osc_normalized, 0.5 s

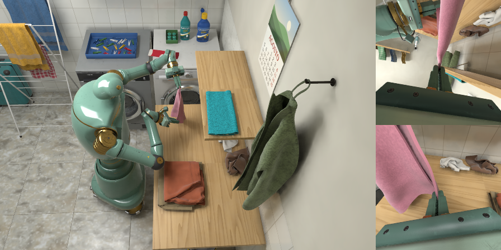R 472 24 1005, 83 17 -53, 32 -93 21, 3. L 488 121 1225, 24 -89 -38, 97 26 0, 4. Base. Camera 427 -1101 2450, 6 60 -80, 100 -6 3

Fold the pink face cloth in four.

[0.002, 0.000, -0.002, 0.000, 0.000, 0.000, 1.00, 0.003, 0.000, -0.001, 0.000, 0.000, 0.000, 1.00, -0.071, 0.028, 0.000]
